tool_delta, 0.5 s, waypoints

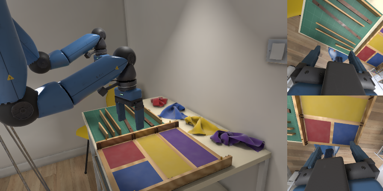R -66 295 630, 0 100 0, 66 0 -75, 94. L -233 218 1056, 0 100 0, 66 0 -75, 94. Base. Camera 1286, -2 31 95, 100 7 0

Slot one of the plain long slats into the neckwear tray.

R501499500500500500500 L501499501500500500500 B554627429
